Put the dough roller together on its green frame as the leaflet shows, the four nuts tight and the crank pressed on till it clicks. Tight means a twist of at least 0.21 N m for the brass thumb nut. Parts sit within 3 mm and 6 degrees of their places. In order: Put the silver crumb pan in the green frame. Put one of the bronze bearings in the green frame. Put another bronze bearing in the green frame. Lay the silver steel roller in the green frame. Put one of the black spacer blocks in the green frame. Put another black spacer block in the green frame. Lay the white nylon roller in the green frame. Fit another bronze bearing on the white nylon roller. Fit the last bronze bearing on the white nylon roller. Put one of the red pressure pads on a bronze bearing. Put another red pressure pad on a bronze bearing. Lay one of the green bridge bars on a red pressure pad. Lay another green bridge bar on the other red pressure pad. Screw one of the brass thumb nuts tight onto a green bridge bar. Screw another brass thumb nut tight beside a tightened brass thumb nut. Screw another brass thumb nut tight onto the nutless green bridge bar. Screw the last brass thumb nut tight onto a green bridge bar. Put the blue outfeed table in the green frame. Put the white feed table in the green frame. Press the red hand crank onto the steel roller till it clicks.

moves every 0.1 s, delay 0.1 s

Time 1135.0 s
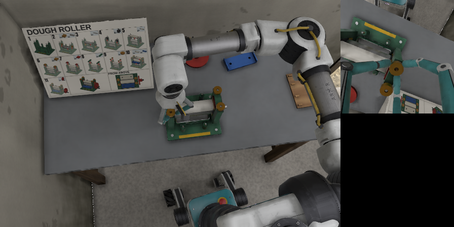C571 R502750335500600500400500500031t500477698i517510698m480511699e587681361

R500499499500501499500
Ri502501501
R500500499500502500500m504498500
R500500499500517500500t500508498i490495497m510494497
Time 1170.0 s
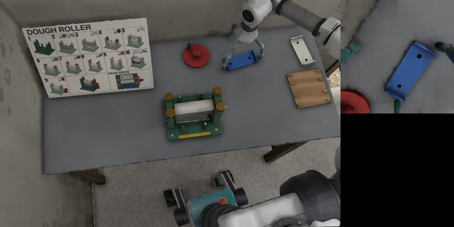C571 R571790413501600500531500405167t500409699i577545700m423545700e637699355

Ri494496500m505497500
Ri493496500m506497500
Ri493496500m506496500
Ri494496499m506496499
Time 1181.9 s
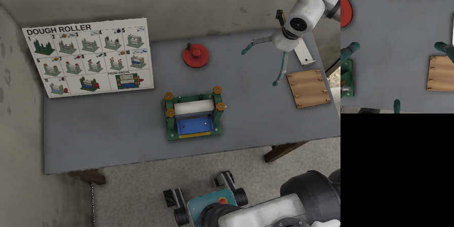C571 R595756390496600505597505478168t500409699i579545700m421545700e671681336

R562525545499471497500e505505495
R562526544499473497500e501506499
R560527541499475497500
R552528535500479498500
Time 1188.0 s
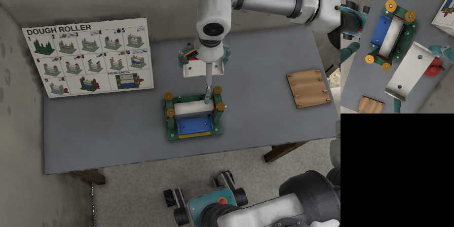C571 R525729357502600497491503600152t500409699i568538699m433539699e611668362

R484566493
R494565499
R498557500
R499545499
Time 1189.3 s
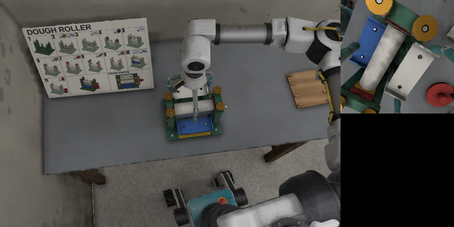C571 R520764355501600497488503599152t500409699i568538699m433539699e608686362

R501501492497500499500
R501502490496501498500
R501502489496501498500
hold
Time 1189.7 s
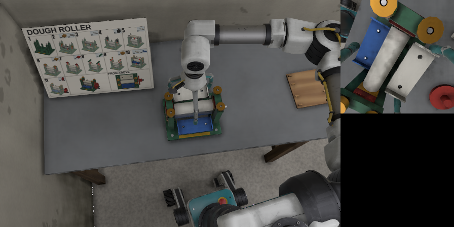C571 R521765353503600493489507599152t500409699i568538699m433539699e607687362

hold
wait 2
R500498499499500500500
R501498500498499501500
R501499500
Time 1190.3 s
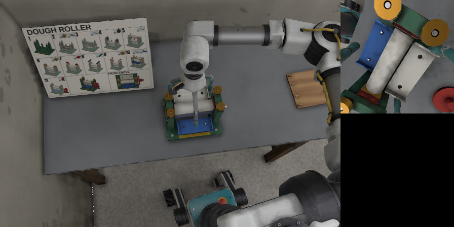C571 R521765352503599491489510599152t500409699i568538699m433539699e607688362

R501501500
R500503499
R500505499
R500507498
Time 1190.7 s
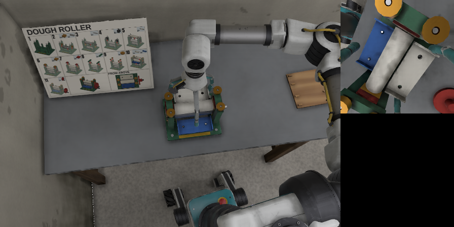C571 R522766352503599490488511599152t500409699i568538699m433539699e608689362

R500507498
R500506499
R499504499
R499503499
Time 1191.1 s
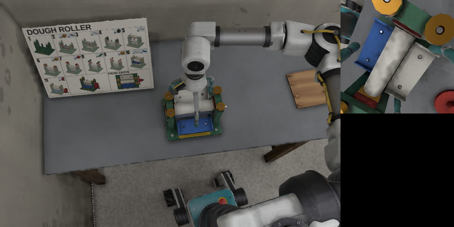C571 R522768352502599490488511599152t500409699i568538699m433539699e608690362

hold
Ri495498501m505497501
Ri491497501m508495501
Ri487496501m511493501
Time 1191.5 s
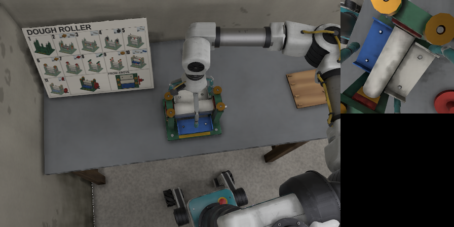C571 R522769352502599490488510599152t500409699i568538699m432538699e608690362

Ri483496502m516493501
R500500499i499502503m500501503
Ri497501503m503501503
Ri497501504m504501504
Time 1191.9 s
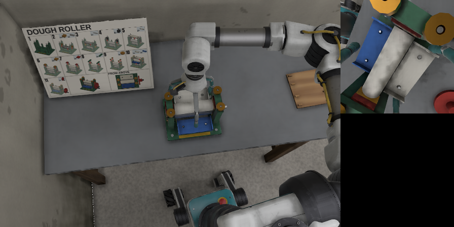C571 R522769352502599490488510599153t500409699i569539701m431537701e608690362

Ri502503502m499504502
Ri507505500m494506500
Ri515508496m487510496
Ri512506496m488506496
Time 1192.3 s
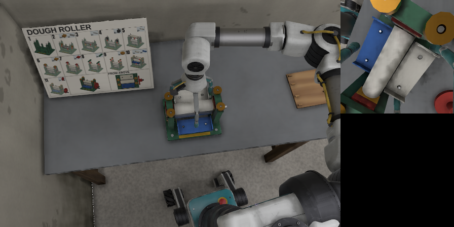C571 R522769352502599490488510599160t500409699i574543702m427542702e608690362

Ri505502498m494503498
Ri498499500m500499500
Ri497499501
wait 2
R499489498
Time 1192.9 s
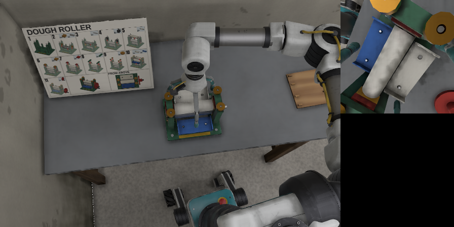C571 R522769352503599490488511599171t500409699i580546699m420546699e608690362

R498481498
R498481498
hold
R499496499
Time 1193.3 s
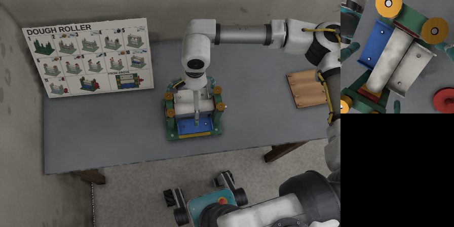C571 R521764352503599490488510599171t500409699i580546700m420546699e608688362

hold
hold
hold
R500485499t500507500i495498500m506497500
R500470499t500512500i490495500m511494500
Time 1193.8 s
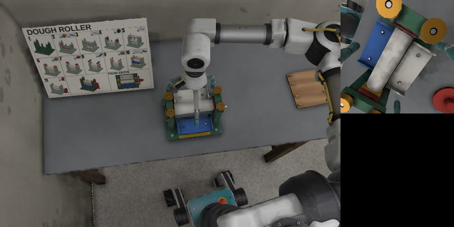C571 R522763352503599490488511599168t500411699i579545700m421545699e608687362

R500450500t500513500i490494500m511494500e503473501
R501440501500503500500t500513500i490494500m511494500e503468501
R501440506500520499500t500513500i490494500m511494500
R502448510500538499500t500513500i490494500m511494500
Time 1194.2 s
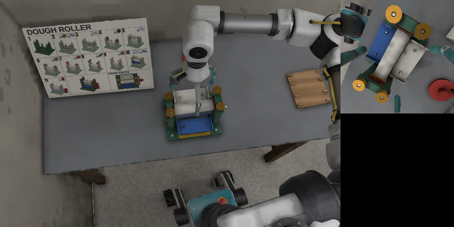C571 R522745353502599490494510599133t500429699i565537700m437537699e609677362

R502458515500553498500t500513500i490494500m511494500
R502464518500559498500t500513500i490494500m511494500
R502471520500562498500t500513500i490494500m511493500
R502474522500562498500t500512500i490494500m511493500
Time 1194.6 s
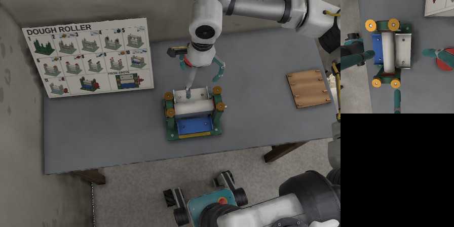C571 R522732359497599490556510582101t500447699i552530700m451529699e612671362

R502479524500562498500t500512500i490494500m511494500e511484498
R503483526500562499500t500512500i490494500m511494500
R503487526500563499500t500512500i490494500m511494500
R503488526499563499500t500510500i489494500m510494500
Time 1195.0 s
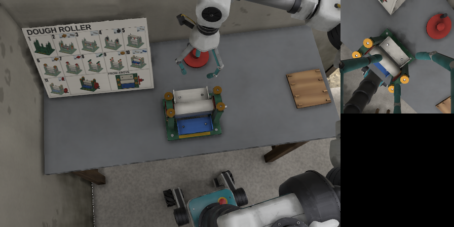C571 R523726368492600494597509522071t500462699i540522700m464521699e616666361

R503489525499563499500t500505500i489494500m509495500
R503488525499562499500t500503500i491495500m504498500
R503488525499562499500i495497500m503498500
R504488526499562500500t500503499i497499499m503498499e504486497
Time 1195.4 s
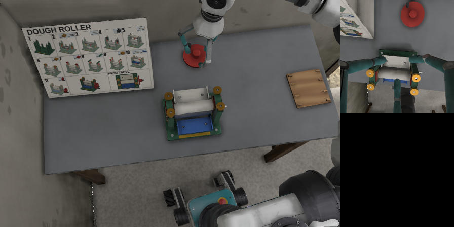C571 R525722378491600498586507450052t500468699i528516700m472517699e617663360

R503487526499562500500t500508499i492496498m509495498e502486497
R502485527499563501500t500500501i499500500m500500501
R502484529499563501500t500497501m498501501
R502483533499561501500i504502501
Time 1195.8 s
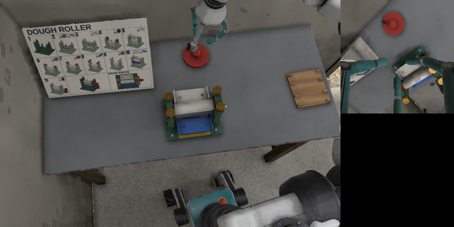C571 R526718388491600504530506405047t500470700i525515699m474515699e617658360

R504483541499553501500
R506487547500542501500
R507507549500526500500
R507530544
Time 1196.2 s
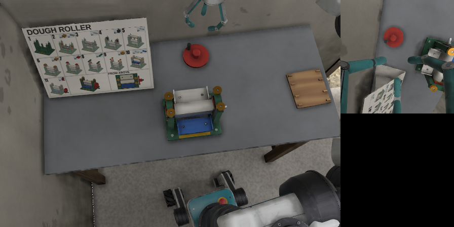C571 R528714404493600507477505403050t500468700i527516699m473515699e612655360

R506554530
R504568515
R503573504
R503574500
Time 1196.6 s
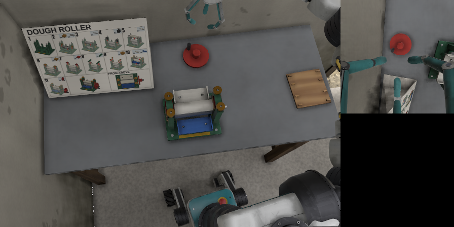C571 R530735412493600507473505404050t500468700i527516699m473515699e611666362

R501574499
R499573499e501534501
R497567499
R497559498
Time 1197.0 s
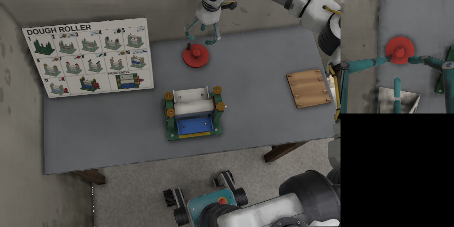C571 R530761412493600507474505404050t500468700i527516699m473515699e611678362

R497546498
R498533498
R499518498
hold
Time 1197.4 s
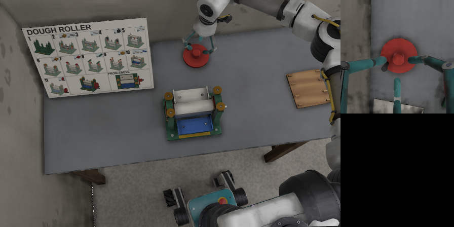C571 R529774412493600507474505404050t500468700i527516699m473515699e610684362

hold
hold
hold
R498509499
R498520499
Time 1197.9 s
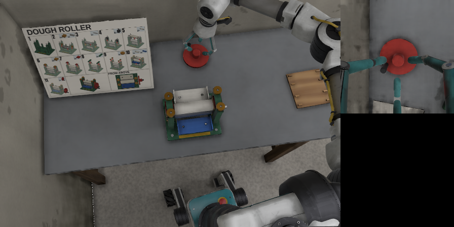C571 R529775412493600507474505404050t500468700i527516699m473515699e610685362

R498527500500499500500
R499527500
R499522499
R499517498
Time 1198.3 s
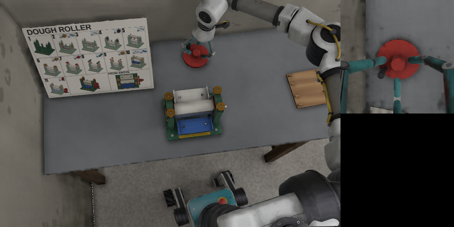C571 R529784412493600507474505403050t500468700i527516699m473515699e608690362

R499510498
hold
hold
hold
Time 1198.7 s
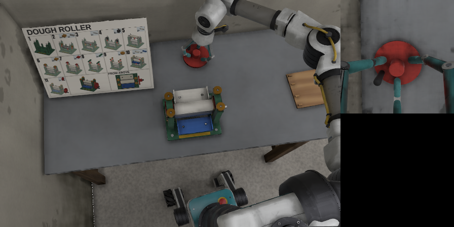C571 R529788412493600507474505403050t500468700i527516699m473515699e607692362

Rt500503500i498499500m502499500
Rt500509500i493496500m507496500
Rt500512500i490494500m510494500
Rt500512500i490494500m510494500
Rt500505499i495497499m506497499
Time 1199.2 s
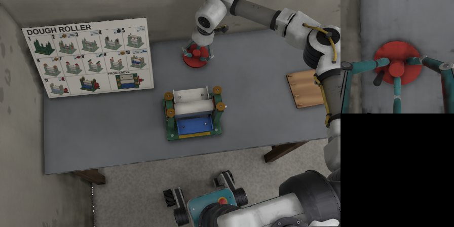C571 R529788412493600507474505403032t500478700i519511699m481511700e608692362

Rt500516494i482489493m520488492
Rt500524490i472484487m530482486
Rt500521492i474485489m527483488
Rt500521492i473485488m528482487
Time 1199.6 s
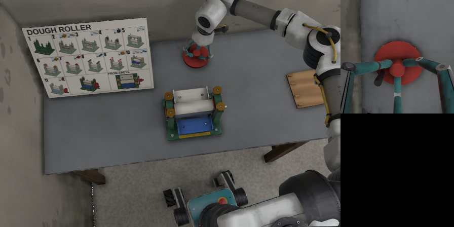C571 R529788412493600507474505403026t500482698i517509699m483511699e608692362

Rt500521492i471484487m529481486
Rt500522492m530480486
Ri470484487m530480485
hold
R501493497m531480485
R503484494500501501500
R510476488499508506500i470485486
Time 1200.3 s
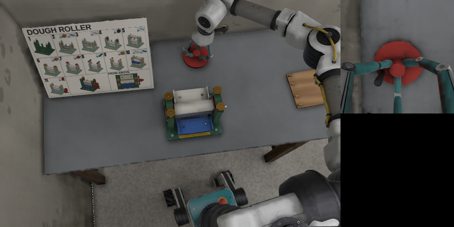C571 R529787412493600507474505403025t500482698i516509699m483511699e609691362

R520474478496518513500
R530477470492528519500t500524491i468484485m533478483
R536482465489534524500t500527489i464481482m537476480
R539486463485537526500t500531487i460479479m541474477
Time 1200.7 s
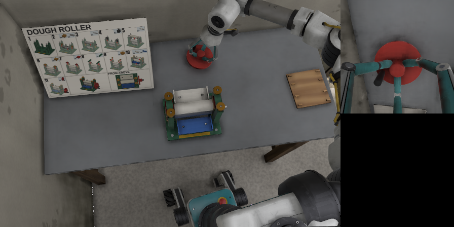C571 R535779404479598505454495412025t500482698i516510698m483511699e632690358

R540488463481538527500t500532486i458478477m543473475e587515460
R539488464477538527500e582515453
R538489465473537527500t500531487m544473475e574516449
R537491466469535527500e566517446
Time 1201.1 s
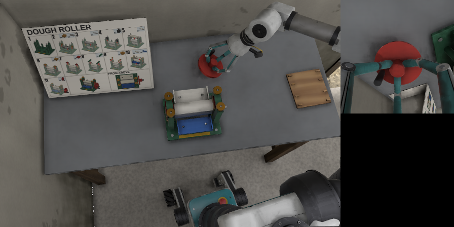C571 R547775392451587501427459445025t500483697i515510698m482511699e660694344

R537492467466534528500
R536494467463532527500
R534496466461529526500
R533496465458526525500
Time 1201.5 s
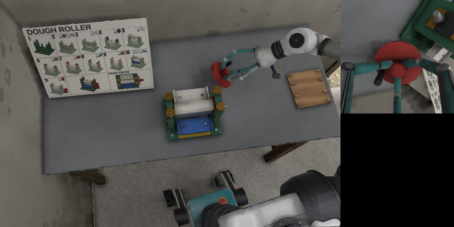C571 R558771380425566495434425498025t500483697i515510698m482510699e679699325

R532496463456523525500
R530499461455519525500
R525505457454515524500
R516512457457511522500
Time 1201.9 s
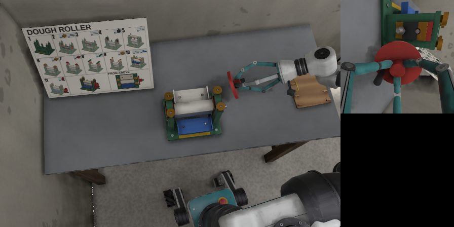C571 R568769367408537490464424553025t500483697i515510698m482510699e687700312

R506520459462508518500
R495521466472505513500
R488516476483502508500t500530488i459477478m545475475
R484509485
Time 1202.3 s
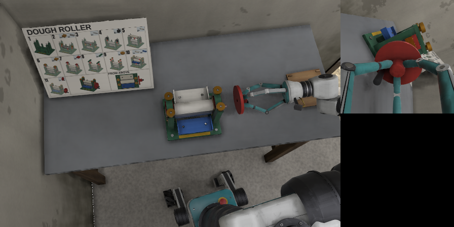C571 R569774354401512488483448584025t500483697i515511698m482510699e686707310

R483504492
R486501495500500500500
hold
Rm546476475
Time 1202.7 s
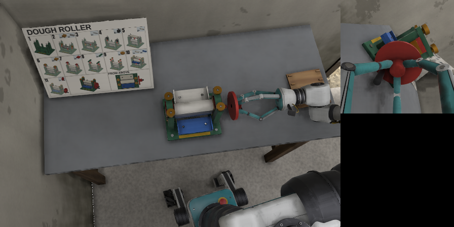C571 R564776351401510488484451586025t500483697i515510698m482510699e685710310

R498499499
R499499499
hold
R499498499
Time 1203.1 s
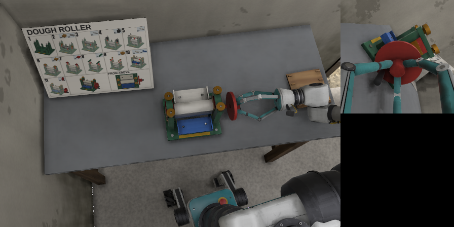C571 R564776351401510488484451586025t500483697i515510698m482510699e685710310

R495498498503502499500
R491498496506504498500
R492498496
hold
hold
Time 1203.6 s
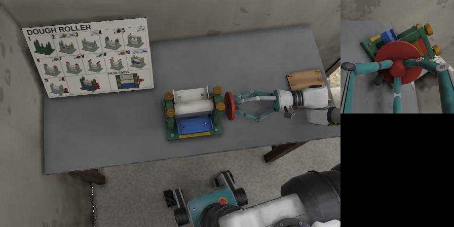C571 R562776351401512491486447584024t500483697i515510698m482511699e686709309

Rm546476474
hold
hold
hold
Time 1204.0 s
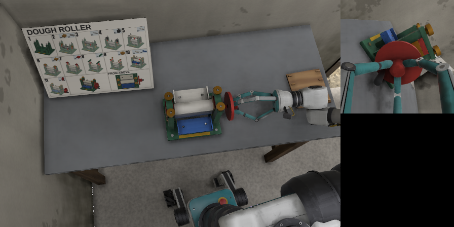C571 R562776351401512492486447583024t500483697i516510698m483511699e686709309

R499500498501501499500
R498500498
R496500499t499529489i457479478
R494499499
R493499499
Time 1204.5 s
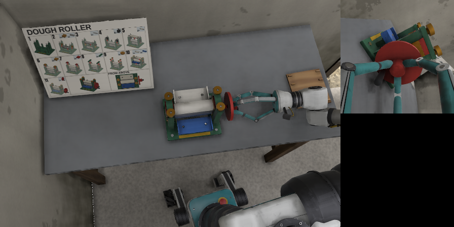C571 R561776351401513493487446583024t500483697i516510698m483511699e686709309

R493499498500500499500
R493499498
R493499498
R493499498
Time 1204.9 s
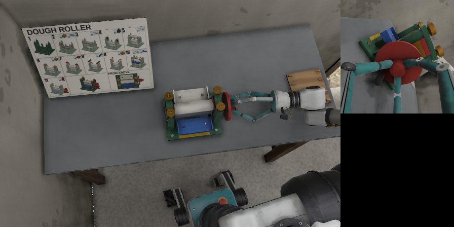C571 R559777351401514493486446583024t500483697i516510698m483511699e685710310

R493498498
R492499498
R492499498
R492499498t499528489i457480477m546475473
